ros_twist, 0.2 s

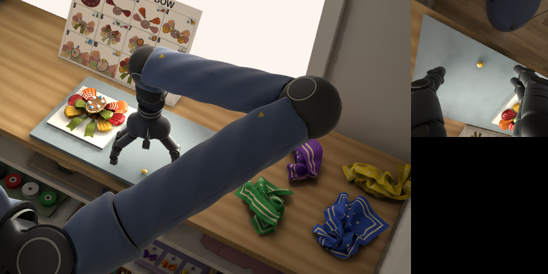R 576 -141 63, -1 4 -100, -38 92 4, 147, tips 0 -86 177, 15 83 179, -15 83 179. Camera -436 -730 1416, 63 27 -73, 47 -88 8

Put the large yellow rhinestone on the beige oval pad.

twist: {linear: {x: 0.026, y: 0.013, z: 0.012}, angular: {x: 0.02, y: -0.02, z: 0.68}}
gripper: {position: 0.149}
thumb: {thumb_x: 0.000, thumb_y: 0.000, thumb_z: 0.000}
index: {index_x: 0.000, index_y: 0.000, index_z: 0.000}
middle: {middle_x: 0.000, middle_y: 0.000, middle_z: 0.000}
